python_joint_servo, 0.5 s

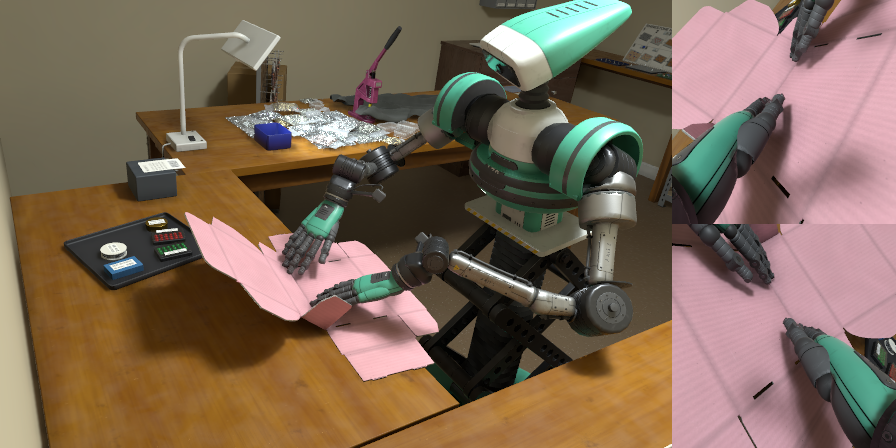R joints 41 34 -38 112 36 -82 23, 512 -108 827, -7 -3 -100, 92 39 -8, 29, tips 55 104 75, 27 141 100, 5 154 102, -18 145 98, -40 123 85. L joints 34 36 -33 109 42 -64 4, 530 106 807, 8 -6 -99, -81 58 -10, 30, tips 55 -104 74, 27 -143 97, 5 -153 102, -18 -145 97, -40 -123 85. Torso joints 214. Base. Camera 1093 914 1525, -45 -77 -46, -88 47 8
right.servo_j([0.710, 0.599, -0.665, 1.953, 0.625, -1.424, 0.393])
right.gripper.move(0.029)
right.move_thumb(0.055, 0.104, 0.075)
right.move_index(0.027, 0.141, 0.100)
right.move_middle(0.005, 0.154, 0.102)
right.move_ring(-0.018, 0.145, 0.098)
right.move_little(-0.040, 0.123, 0.085)
left.servo_j([0.585, 0.630, -0.581, 1.905, 0.734, -1.118, 0.071])
left.gripper.move(0.030)
left.move_thumb(0.055, -0.104, 0.074)
left.move_index(0.027, -0.143, 0.097)
left.move_middle(0.005, -0.153, 0.102)
left.move_ring(-0.018, -0.145, 0.097)
left.move_little(-0.040, -0.123, 0.085)
torso.move(0.214)
base.move(0.000, 0.000, 0.000)

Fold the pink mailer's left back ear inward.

right.servo_j([0.718, 0.606, -0.651, 1.969, 0.650, -1.433, 0.382])
right.move_index(0.027, 0.145, 0.096)
right.move_middle(0.004, 0.153, 0.102)
right.move_ring(-0.018, 0.144, 0.098)
left.servo_j([0.550, 0.664, -0.563, 1.989, 0.728, -1.141, 0.106])
left.gripper.move(0.029)
left.move_thumb(0.056, -0.104, 0.075)
left.move_middle(0.005, -0.153, 0.103)
